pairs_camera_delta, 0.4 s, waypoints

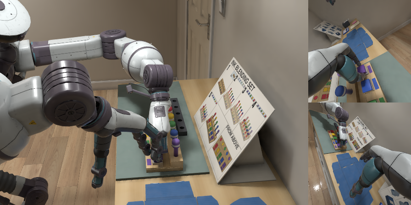R -62 134 750, 3 88 47, 74 -34 59, 119, tips 21 -14 152, 30 130 154, 6 130 155. L 12 164 1156, 3 89 46, -12 -45 88, 16, tips 21 -31 153, 23 -82 155, 8 -54 90. Base. Camera 763, -3 -88 -48

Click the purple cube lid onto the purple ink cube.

R: position x=+0 y=+0 z=+0 thumb thumb_x=+0 thumb_y=+0 thumb_z=+0 index index_x=+0 index_y=+0 index_z=+0 | L: position x=+0 y=+5 z=+3 rotation rx=-0.1 ry=-0.4 rz=-0.3 grip=-3 thumb thumb_x=+0 thumb_y=-2 thumb_z=+0 index index_x=+0 index_y=+3 index_z=-1 middle middle_x=+0 middle_y=+0 middle_z=+1 | base forward=+0 left=+0 turn_left=+0.0
